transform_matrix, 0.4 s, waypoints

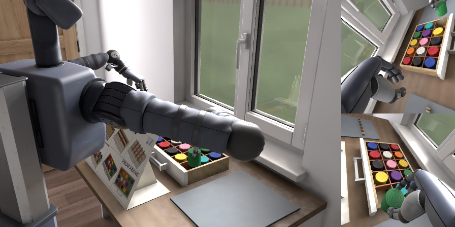R 447 -263 154, -9 24 -97, 92 38 1, 30, tips 16 16 124, 15 76 125, 6 45 63, -10 43 56, -22 42 51. L 653 158 243, 3 -8 -100, -31 95 -9, 16, tips 15 -31 125, 24 -62 125, 7 -63 125, -10 -40 66, -21 -39 60. Camera -529 -745 753, 79 48 -38, 51 -86 -2
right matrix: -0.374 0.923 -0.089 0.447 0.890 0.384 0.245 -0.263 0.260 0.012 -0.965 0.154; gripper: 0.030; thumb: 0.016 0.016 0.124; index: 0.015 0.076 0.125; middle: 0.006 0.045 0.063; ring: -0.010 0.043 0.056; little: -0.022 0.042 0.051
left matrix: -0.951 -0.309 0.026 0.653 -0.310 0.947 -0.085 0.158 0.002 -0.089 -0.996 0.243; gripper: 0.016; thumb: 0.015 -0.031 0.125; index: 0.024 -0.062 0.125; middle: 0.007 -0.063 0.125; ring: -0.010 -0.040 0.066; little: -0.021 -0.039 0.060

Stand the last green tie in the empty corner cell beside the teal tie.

right matrix: -0.298 0.952 -0.068 0.474 0.918 0.305 0.252 -0.229 0.261 0.012 -0.965 0.140; gripper: 0.014; thumb: 0.017 0.028 0.123; index: 0.016 0.065 0.123; ring: -0.010 0.044 0.055; little: -0.021 0.042 0.051
left matrix: -0.950 -0.310 0.025 0.654 -0.311 0.946 -0.086 0.158 0.003 -0.089 -0.996 0.243; thumb: 0.015 -0.032 0.125; middle: 0.007 -0.064 0.125
